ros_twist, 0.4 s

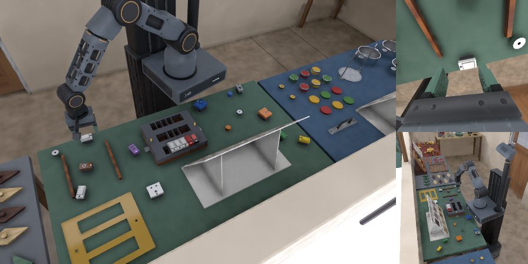R 88 -488 86, 0 0 -100, -33 -95 0, 64. Base. Camera 837 -615 919, -45 44 -78, 65 76 6

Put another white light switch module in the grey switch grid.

twist: {linear: {x: -0.016, y: -0.015, z: -0.052}, angular: {x: 0.01, y: 0.01, z: 0.09}}
gripper: {position: 0.064}
cmd_vel: {linear: {x: 0.000, y: 0.000}, angular: {z: 0.000}}
